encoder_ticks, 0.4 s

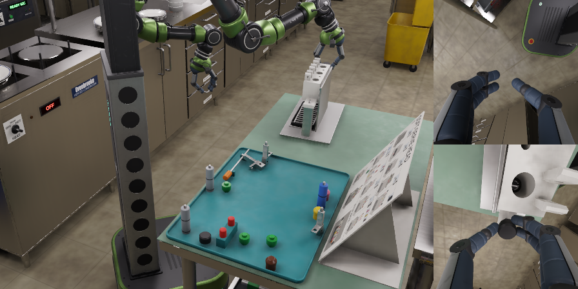R joints -19 26 77 -24 -74 -138, 653 -59 1077, -3 4 -100, -93 37 4, 22, tips 0 -19 145, 12 17 146, -12 22 146. L joints 2 -27 109 0 -110 0, 250 227 910, 19 1 -98, -98 -4 -19, 20, tips 0 19 145, 12 -18 147, -12 -18 147. Torso joints 841. Base. Camera -266 -1610 1772, 25 82 -51, 96 -29 0
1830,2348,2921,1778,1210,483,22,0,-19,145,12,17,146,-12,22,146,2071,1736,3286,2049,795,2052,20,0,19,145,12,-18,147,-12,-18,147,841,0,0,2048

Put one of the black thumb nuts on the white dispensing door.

1822,2341,2912,1759,1234,500,6,0,-10,142,12,12,144,-12,12,143,2070,1737,3286,2049,795,2053,21,0,19,145,12,-18,147,-12,-18,147,841,0,0,2048
